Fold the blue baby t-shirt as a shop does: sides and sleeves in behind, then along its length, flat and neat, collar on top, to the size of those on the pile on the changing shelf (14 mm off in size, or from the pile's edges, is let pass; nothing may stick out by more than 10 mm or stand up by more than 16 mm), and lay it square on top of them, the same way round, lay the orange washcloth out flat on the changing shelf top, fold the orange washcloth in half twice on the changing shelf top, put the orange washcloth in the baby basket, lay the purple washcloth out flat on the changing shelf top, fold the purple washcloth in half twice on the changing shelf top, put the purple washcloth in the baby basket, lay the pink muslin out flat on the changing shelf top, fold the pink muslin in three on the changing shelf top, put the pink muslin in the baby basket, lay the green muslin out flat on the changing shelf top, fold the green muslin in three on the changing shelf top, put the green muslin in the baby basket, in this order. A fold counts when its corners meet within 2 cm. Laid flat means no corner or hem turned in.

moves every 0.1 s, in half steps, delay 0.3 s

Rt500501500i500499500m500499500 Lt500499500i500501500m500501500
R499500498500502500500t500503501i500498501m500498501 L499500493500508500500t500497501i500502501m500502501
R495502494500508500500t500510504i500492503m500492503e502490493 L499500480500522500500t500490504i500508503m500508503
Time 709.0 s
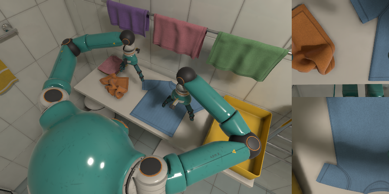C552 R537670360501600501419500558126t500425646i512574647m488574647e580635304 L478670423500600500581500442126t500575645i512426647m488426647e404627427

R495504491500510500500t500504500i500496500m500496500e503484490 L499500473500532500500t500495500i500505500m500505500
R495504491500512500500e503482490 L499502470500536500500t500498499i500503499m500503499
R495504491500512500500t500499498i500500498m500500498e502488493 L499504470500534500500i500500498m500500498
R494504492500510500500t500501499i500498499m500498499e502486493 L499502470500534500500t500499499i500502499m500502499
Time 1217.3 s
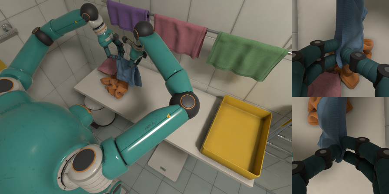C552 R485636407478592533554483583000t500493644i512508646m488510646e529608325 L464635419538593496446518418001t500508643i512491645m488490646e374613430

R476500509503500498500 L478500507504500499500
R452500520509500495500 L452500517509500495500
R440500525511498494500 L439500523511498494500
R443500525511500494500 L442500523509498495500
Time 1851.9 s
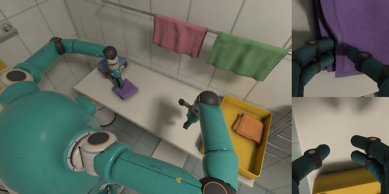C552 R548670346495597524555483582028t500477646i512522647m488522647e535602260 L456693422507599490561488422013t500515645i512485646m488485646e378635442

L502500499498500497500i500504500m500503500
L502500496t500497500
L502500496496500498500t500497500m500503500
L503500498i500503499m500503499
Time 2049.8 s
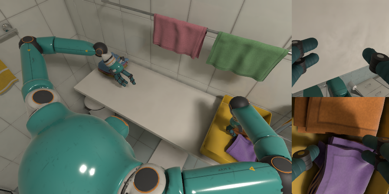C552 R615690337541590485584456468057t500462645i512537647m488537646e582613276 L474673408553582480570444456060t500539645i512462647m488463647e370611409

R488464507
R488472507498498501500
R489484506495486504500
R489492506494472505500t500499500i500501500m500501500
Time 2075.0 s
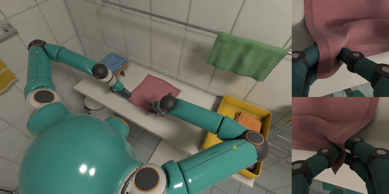C552 R512689370485589542585534459000t500494646i512504647m488503647e577624298 L471688394545589504574466441000t500505643i512494645m488493645e375618412

R487518477485500507500 L485518478487500510500
R487514480487500506500 L487514480489500509500
R488510482488500504500 L488512482490500510500
R493506488491500502500 L493508488
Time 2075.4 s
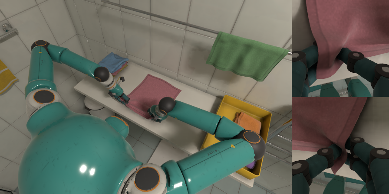C552 R509694365480593532583534455000t500494646i512504647m488503647e577625299 L468693389537593496577467445000t500505643i512494645m488493645e377620413

hold
R500500500500500500500
hold
Lm500508497
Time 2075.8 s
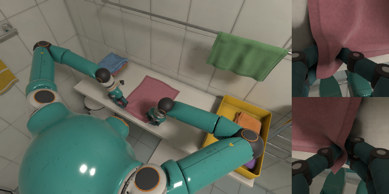C552 R507696361477594524582532452000t500494646i512504647m488503647e576626301 L466696386532594490579468447000t500505643i512494645m488493645e378621413

R504500499499500498500t500512494i500492495m500491495 L498500501t500494498i500505498m500505498
R506500498498500497500t500505497i500498498m500498498 L497498502501500502500t500503501i500498500m500498500
R506498498498500497500t500491499i500510499m500511499 L492498503502500503500t500510502i500492501m500492501
R506498495499500496500t500498499i500503499m500505499 L492498503502498506500t500509502i500493501m500494501
R506498495499502496500t500489500i500511500m500513500 L492498503502498506500t500512501i500489501m500490501
R506498495496502495500t500496500i500505500m500506500 L494498505502500503500t500505501i500495501m500495501
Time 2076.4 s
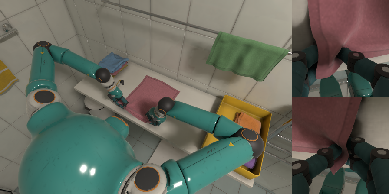C552 R507696361478595523582531452000t500493646i512505647m488504647e576625301 L465696386531595490579469447000t500507644i512493645m488492645e378620413

R506498498496500495500t500489500i500512500m500512500 L492498506502500503500t500508500i500492500m500492500
R506498498t500496500i500504500m500504500 L491498505502500503500t500504500i500496500m500496500
R506498495499500498500t500493500i500507500m500507500 L489498506t500504500i500495500m500495500
R508498494 L489498509501500502500t500503500i500496500m500496500
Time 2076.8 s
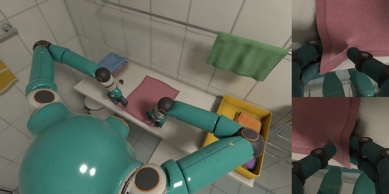C552 R509696360482596522582527450013t500485645i512514646m488515646e576624301 L464695387528596492580472447018t500518646i512483647m488483647e378620413

R508498497t500496500i500504500 L489498509
R508498497t500497500i500503500m500503500 L486498508t500502500m500498500
R509496495 L486496508
R509494495 L486494508
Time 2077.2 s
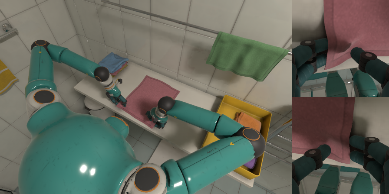C552 R510695359483596521583526450028t500477645i512522647m488522646e577623300 L461695388526596494581474447029t500524646i512477647m488478647e376619412

R509490498 L487490510
R509484498503500500500 L489484509500500497500
R509476498 L492476509
R508470501503500500500 L495470509502500496500
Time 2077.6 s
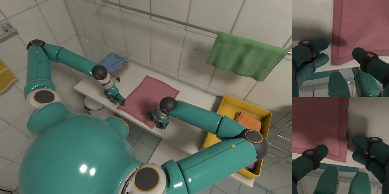C552 R512694358483596521583526450032t500475645i512524647m488524646e577622298 L458694390526596494581474447032t500525646i512476647m488476647e372617411

R509466505504500499500 L497466512502500496500
R512462508506498501500 L502462516502502496500
R514456514506498501500e500470487 L506456521502502496500
R517458518504500499500 L507456522502500496500
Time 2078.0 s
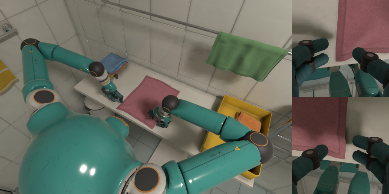C552 R514689358482596523583527451032t500475645i512524647m488524646e578619295 L457688392529596494580473447032t500525646i512476647m488476647e368613408

R510472513 L505472516
R504492505 L502492506
hold
hold
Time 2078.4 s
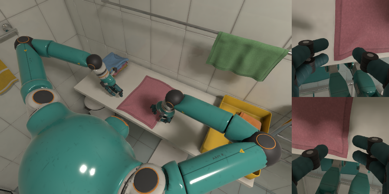C552 R517680361483595527583529452032t500475645i512524647m488524646e578614293 L458679397532595496579471446032t500525646i512476647m488476647e366609406

hold
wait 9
R508498517503488495500 L511500514507512499500
R515496532507476489500 L522498528512524498500e522500511
R518496539506472488500t500503499i500497499m500498499 L529496533513528500500
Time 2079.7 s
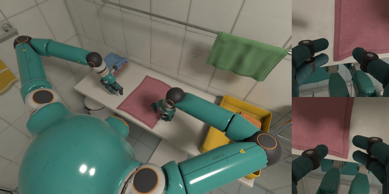C552 R517680361483595527583529452032t500475645i512524647m488524646e578614293 L458679397532595495579471446032t500525646i512476647m488476647e366609407

R520496538506472488500t500499500i500499500m500501500 L530496535513528500500t500499500i500501500m500501500
R519496536508472488500t500503500i500498500m500498500 L529498533514528499500
R517496535508472488500t500506498i500495499m500495499 L528498532514528499500
R517498538507472487500t500510497i500493498m500492498 L526498533516528500500
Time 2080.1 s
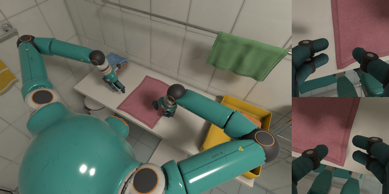C552 R520679368485595527592524468030t500476645i512523646m488523646e577614296 L463678402531595498569476432032t500525646i512476647m488476647e372610409

R519498536507474487500t500499501i500501501m500501501 L526498533514528499500
R517500535507474487500t500495502i500504501 L528500532514528499500
R519500536507472487500m500504501 L528500532514528499500t500499500
R519500536507472487500 L528500532514528499500
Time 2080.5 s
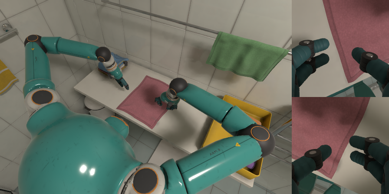C552 R525678375488595529598516489019t500482643i512518645m488518645e576614300 L469678410532595501552483416030t500524646i512477647m488477646e377612412

R517500535507472489500e492496516 L525500531514526499500
R517500535507472489500 L526500530514526499500e523500507
R517500535507474487500 L526500530514528502500t500499500
R516500536504472486500t500503499i500497499m500498499 L528500532514530502500t500499500i500501500m500501500
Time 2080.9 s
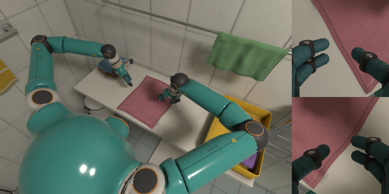C552 R529678383491595531599507510029t500477645i512522646m488522646e574614304 L475678416533594504533492406029t500523646i512477647m488477646e382614414

R517504538503470488500t500499500i500501500m500501500 L525506531512530503500t500500499
R517506538503470488500t500503500i500498500m500499500 L526506530512528506500t500501500
R519508536502470486500t500500501i500500501m500500501 L528506529512528506500t500501500
R519512536502470486500t500503500i500498500m500499500 L529510530512530506500t500500501
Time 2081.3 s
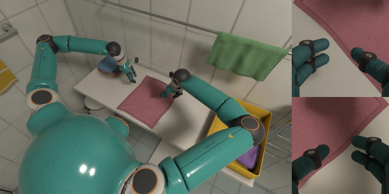C552 R532678391492594532595497531027t500478645i512521646m488522646e572615308 L481678423534594506512502401028t500522645i512478647m488478646e388614415

R517512538500470487500t500499500i500501500m500500501 L528512532512530506500
R517516535500470487500 L526514530512530506500
R517516535502470486500i500501500m500499500 L525514528514530504500t500499499
R516518533502470486500 L525516528514530504500i500501500m500501500
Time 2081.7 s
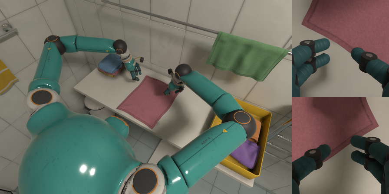C552 R537680399494595531585488552025t500479645i512521646m488522646e569617314 L487680430531595507490511401028t500523646i512478646m488478646e396617417

R516518533502470486500i500499500 L525516528512530506500
R517520530502470486500 L522518528512530506500
R515520529501472489500 L522520528512528506500
R514522527496482495500 L522522528503518508500
